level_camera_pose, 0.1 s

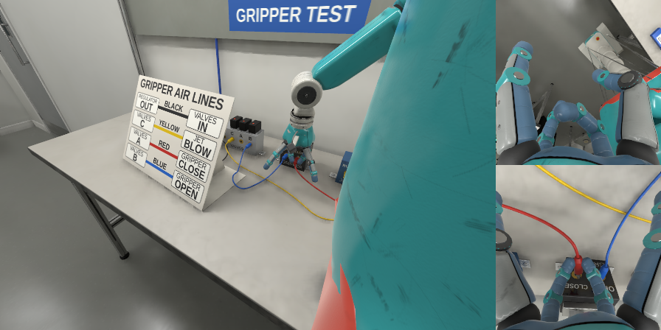R 141 341 497, 3 100 8, -36 -6 93, 96, tips 0 -95 109, 95 0 109, 0 15 126, -15 0 126. L -311 -188 57, 0 100 0, 54 0 84, 50, tips 0 32 123, 73 0 123, 0 -32 123, 17 0 79. Base. Head -57 35. Camera 412, 0 58 81, 100 0 0
R535585374503600508464494593096t500500500i500500500m500500500r500500500 L422453264500600500554500584050t500500500i500500500m500500500r500500500 B500500500 E500500

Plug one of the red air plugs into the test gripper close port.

R535588376503600507474494596081t500499499i500500501m500489495r511500495 L422453264500600500554500584049
